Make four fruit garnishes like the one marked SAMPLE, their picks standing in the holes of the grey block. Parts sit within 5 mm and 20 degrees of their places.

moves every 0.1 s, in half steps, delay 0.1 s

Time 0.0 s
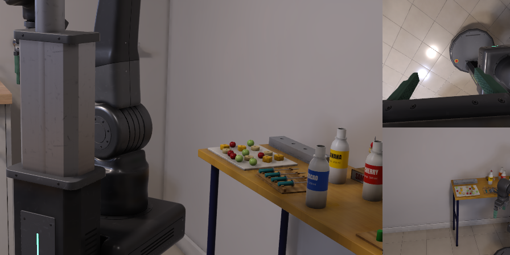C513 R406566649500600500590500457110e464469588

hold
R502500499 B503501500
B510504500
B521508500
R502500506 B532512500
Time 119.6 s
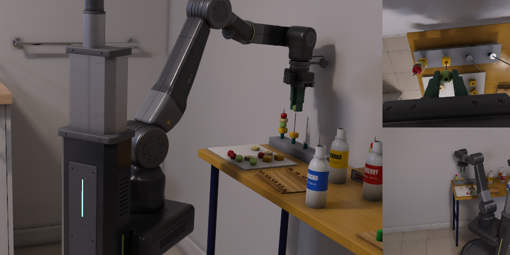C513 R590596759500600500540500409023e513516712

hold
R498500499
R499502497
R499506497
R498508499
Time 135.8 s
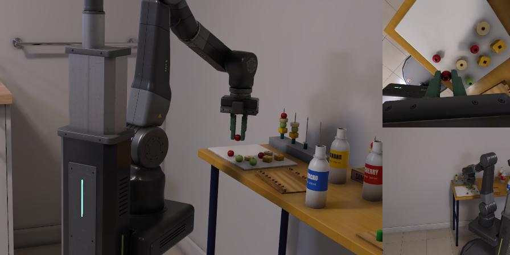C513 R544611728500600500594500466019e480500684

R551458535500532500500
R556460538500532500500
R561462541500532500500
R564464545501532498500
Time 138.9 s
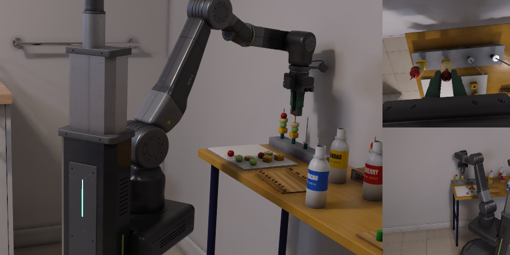C513 R590601759500600500541500409019e514517712

R498522499
R496516500
R497508501
R497502501
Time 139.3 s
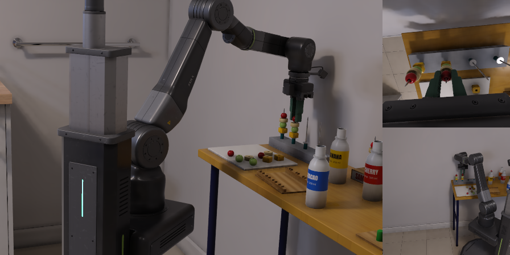C513 R590605759500600500541500409019e514518713

R498502499
hold
hold
R498500499499500502514
R498500499499500502511
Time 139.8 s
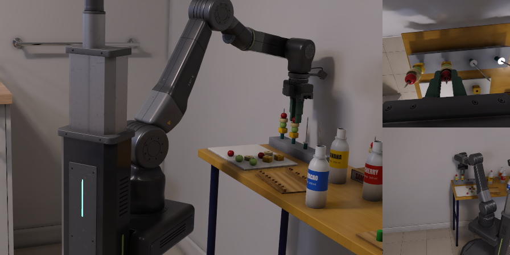C513 R590605759500600500541500409019e515518713

hold
hold
hold
hold
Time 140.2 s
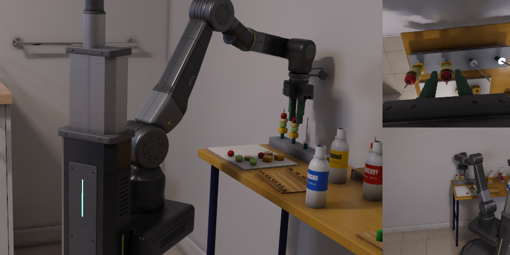C513 R590606759499600500541500409030e515518713

hold
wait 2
R485496493
R473494487
R460492482
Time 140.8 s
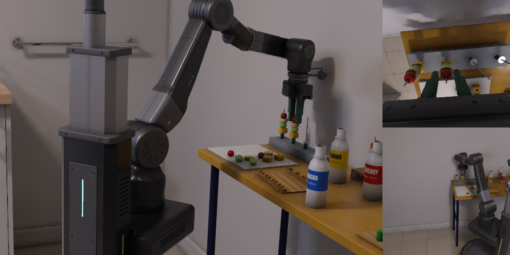C513 R587605757500600500541500409030e513517712

R456498477500500500504
R457506463
R461514449500500500503
R469528429
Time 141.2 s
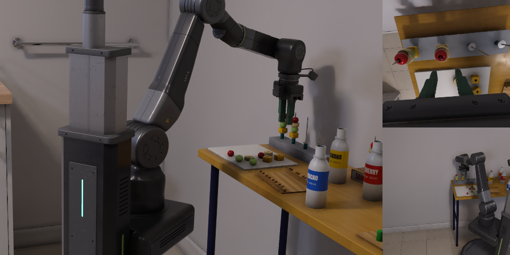C513 R578607749500600500541500409034e506511706

R478540415
R484546414
R485544422
R486540439
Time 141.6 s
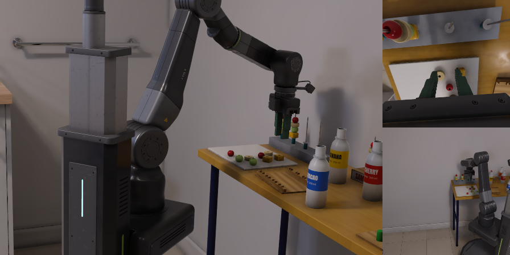C513 R576616733500600500541500409033e505509699

R488534455498502499500
R490530470498502499504
R494530484
R497530493
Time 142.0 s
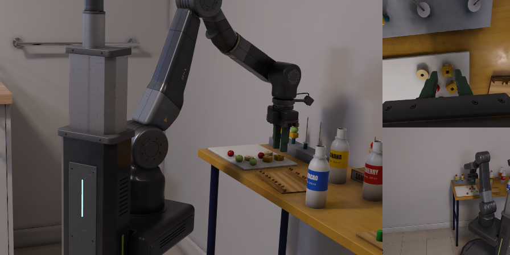C513 R574623726500600500540500408037e506509698

R497530498500500500497
R498524499
R499514502
R498506499
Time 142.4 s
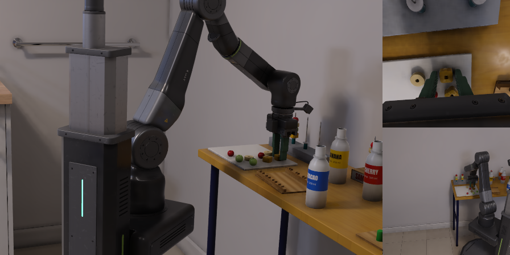C513 R574629726500600500540500408034e508510700

R498502499
R498500499
hold
hold
R498500499500500500494
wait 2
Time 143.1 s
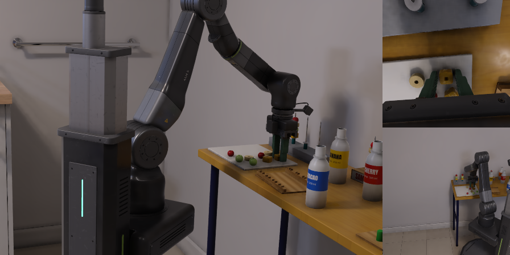C513 R574629726500600500540500408033e509510700

R497498501
R497498501501500498494
hold
R498498499500500500494
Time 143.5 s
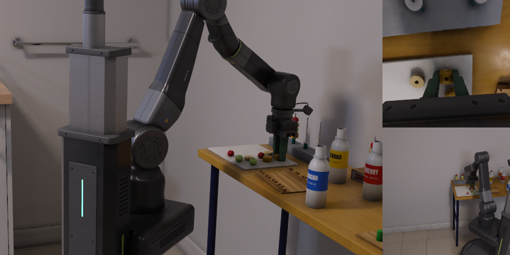C513 R574629726500600500540500408025e508510700

hold
hold
hold
R498488499
R498476499
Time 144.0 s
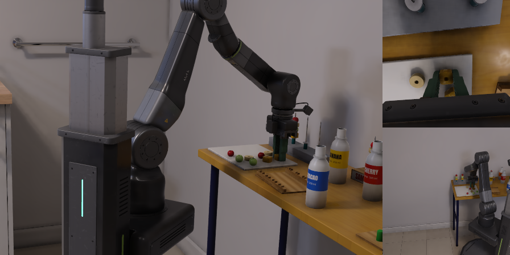C513 R574629726500600500540500408024e508510700

R498462499
R499452502
R506436506
R514424511
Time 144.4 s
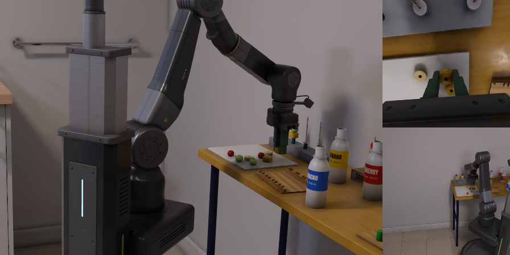C513 R575618727500600500540500408024e504508697

R524414518
R533412526
R542418531500498500500
R546434532
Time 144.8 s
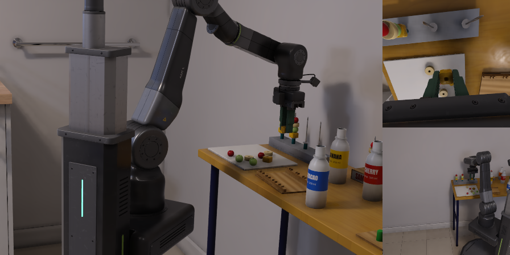C513 R580602731500600500540500408024e503507696

R546462532
R545484531
R542498531
R540502530
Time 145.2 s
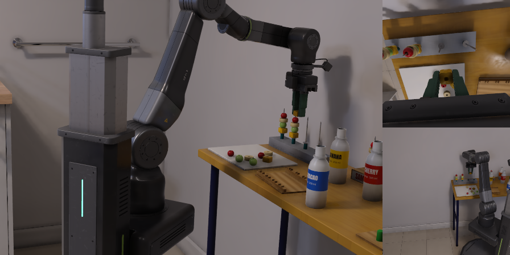C513 R592595739500600500541500409024e511512701

R530502524
R516500515
R507500507
R504498505
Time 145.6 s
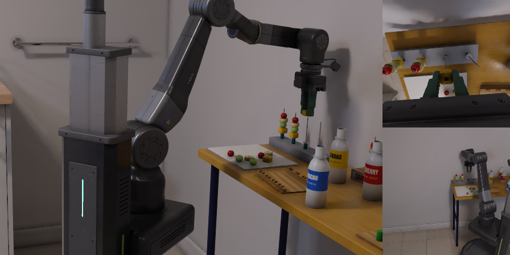C513 R596596742500600500541500409024e515515705

R503498502
hold
hold
hold
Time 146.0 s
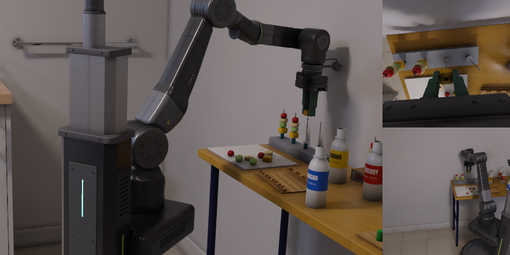C513 R597596743500600500541500409024e515515705

hold
R497500501
R497502501
R497506501
R498510499
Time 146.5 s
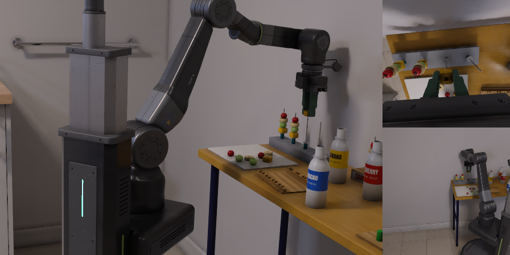C513 R597597743500600500541500409024e516515705

R498512499
R498514499
R496520500
R496528500
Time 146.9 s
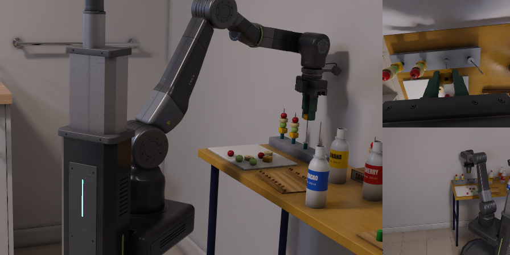C513 R597601743500600500541500409024e517516706

R497530498
R497530498
R498530499
R498530499
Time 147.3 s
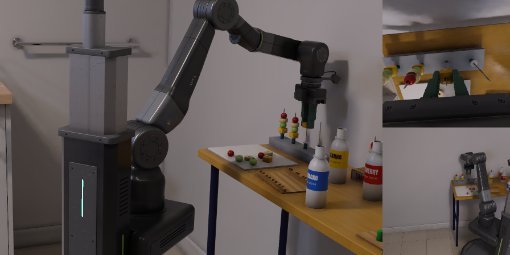C513 R597609743500600500541500409024e518517707

R498530499
R497530498
R497530498
R498528499
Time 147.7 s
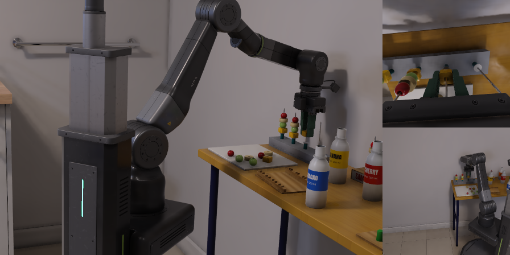C513 R597616743500600500541500409024e520519708

R498520499
R498510499
R498502499
R498500499
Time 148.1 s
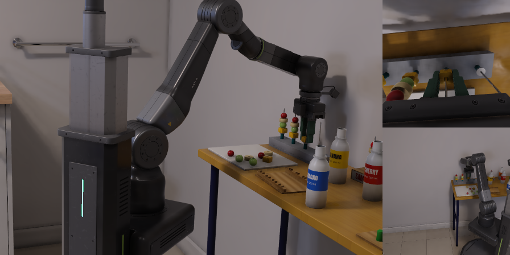C513 R597618743500600500541500409024e521519709

R496500500
hold
hold
R498498499
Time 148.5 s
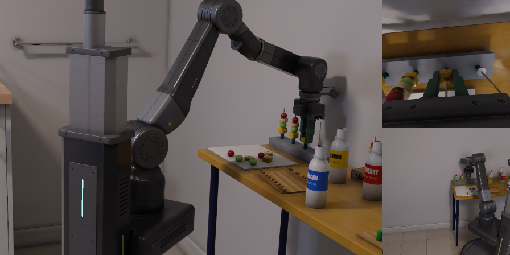C513 R597618743500600500541500409024e521519709

R498498499500500500515
R498498499500500500510
hold
hold
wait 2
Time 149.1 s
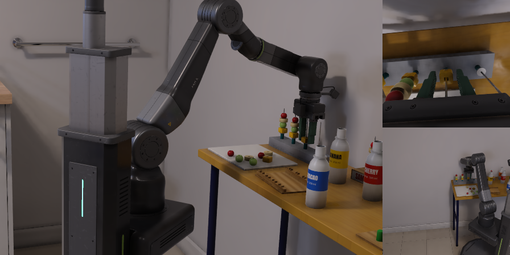C513 R597618743500600500541500409034e521519709

hold
hold
R487492494
R474488488
R460484482
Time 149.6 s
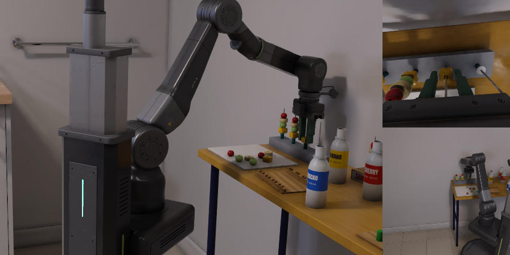C513 R594617741500600500541500409034e519518708

R447486476
R430490468
R419496463
R409500457
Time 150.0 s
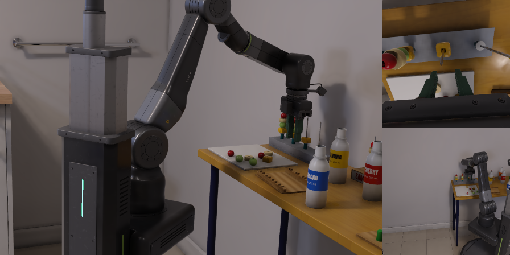C513 R579616735500600500541500409034e508511702

R401500451
R396500448500498500500
R397502449500498500503
R404502453
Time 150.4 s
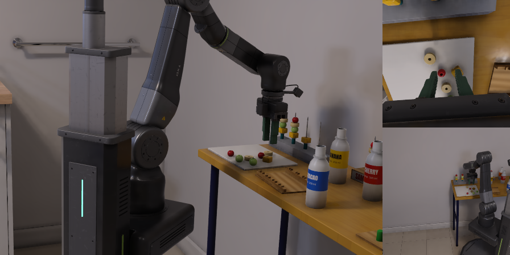C513 R560616725501600500541500409034e493503691

R415502458
R430508465
R444516472499498502496
R462526481
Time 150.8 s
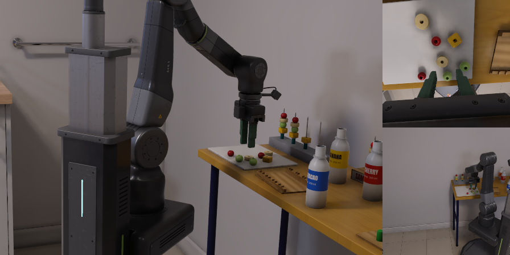C513 R545618718501600500542500409037e482500684

R475536487
R487540494500500500506
R496536500
R500526500
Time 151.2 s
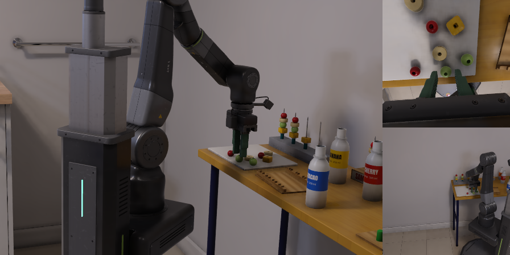C513 R542626716500600500542500409033e484501686

R500516500
R497508501
R499506502
hold
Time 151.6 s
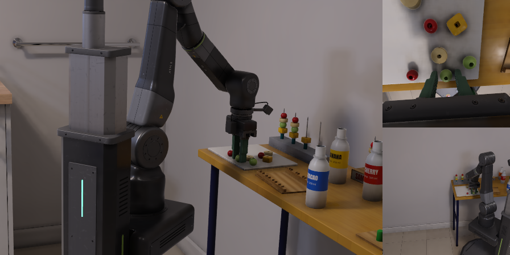C513 R542629716500600500542500409033e486501688

hold
R498498499
hold
R498500499500500500494
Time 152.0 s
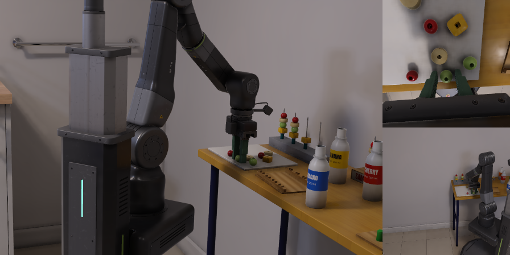C513 R542629716500600500542500409033e486501688

hold
hold
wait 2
R500498500500500500494
hold
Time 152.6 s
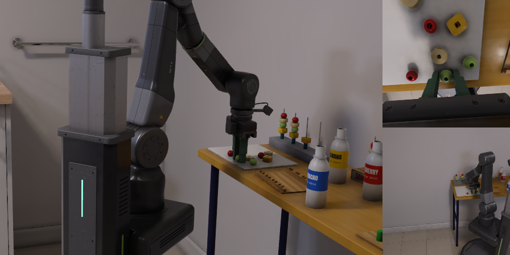C513 R542629716500600500542500409024e486501688

R500500500500500500494
hold
R497500501500500500494
hold
R498498499
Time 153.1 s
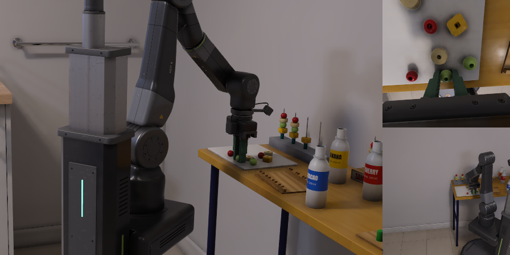C513 R542629716500600500542500409023e486501688

hold
hold
hold
R500488500
R500476500
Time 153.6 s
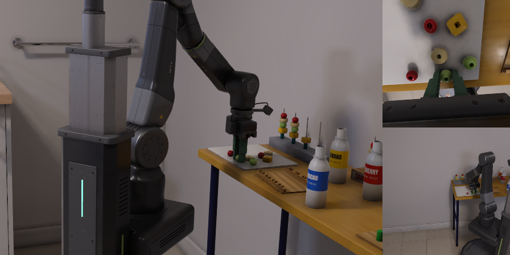C513 R542628716500600500542500409023e486501687

R500464500
R501458503
R507454504
R515452507
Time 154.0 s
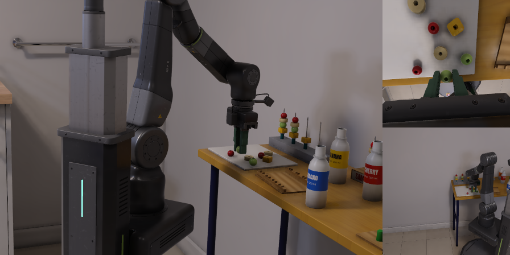C513 R543619717500600500542500409023e481500683

R531450515500502500500
R547450523
R562450530
R572450536
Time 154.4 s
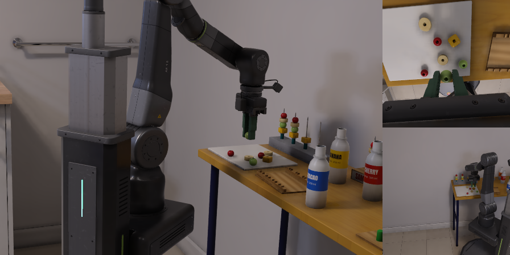C513 R554607722500600500542500409023e483500684

R579452540
R582458542
R583462541
R581466540500502500500
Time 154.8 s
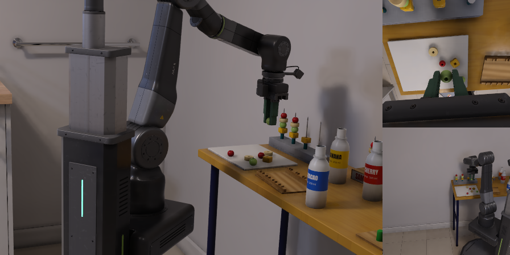C513 R572598731500600500541500409023e494504691

R578474538
R573482534
R565488532
R556494528
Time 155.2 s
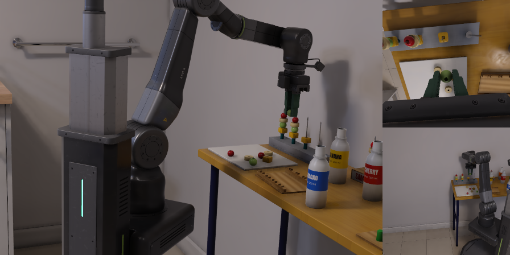C513 R585595737500600500541500409023e506509699

R549500524
R545500522
R531500515
R518500509
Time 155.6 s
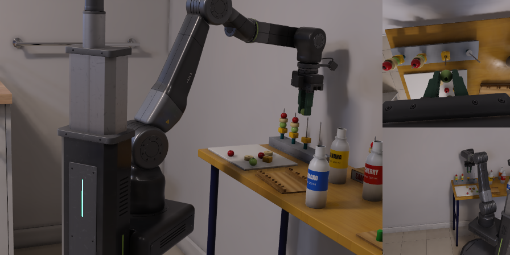C513 R595595742500600500541500409023e514514704

R507500504
R505500503
hold
R500498500
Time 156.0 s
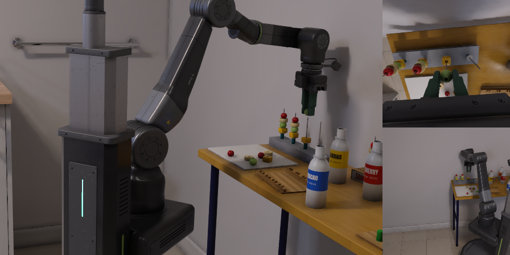C513 R597596743500600500541500409023e515515705

hold
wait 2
R497500498
R497502498
R497506498
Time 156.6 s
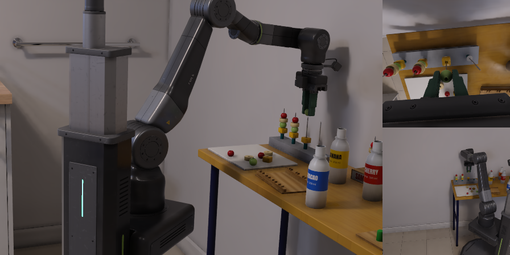C513 R597596743500600500541500409023e515515705

R497510498
R498512499
R498514499
R497520498
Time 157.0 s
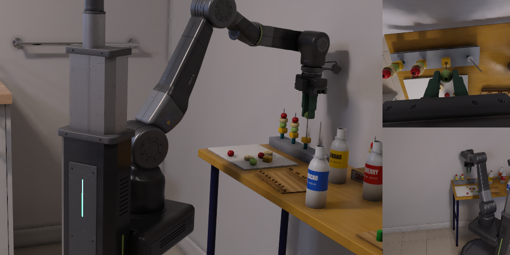C513 R597599743500600500541500409023e516515705

R496526500
R497528501
R498528499
R498528499
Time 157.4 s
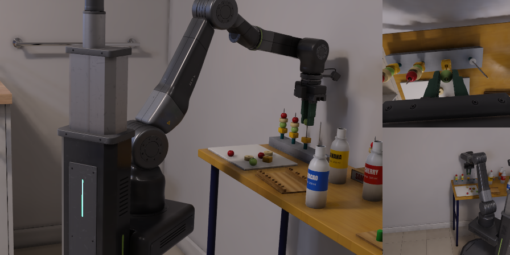C513 R597605743500600500541500409023e517517706

R497530498
R497530501
R498528499
R498520499
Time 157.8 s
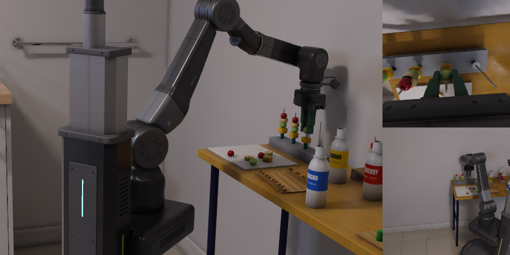C513 R597612743500600500541500409023e519518708

R497510498
hold
R498500499
hold
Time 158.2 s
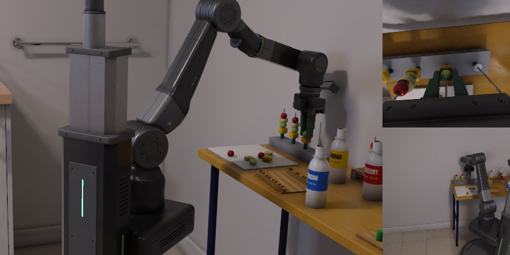C513 R597614743500600500541500409023e519518708

hold
hold
R497498501500500500515
R497498501500500500510
hold
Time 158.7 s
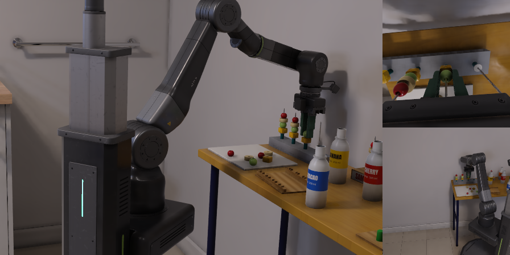C513 R597614743500600500541500409023e519518708

R497498498
hold
hold
hold
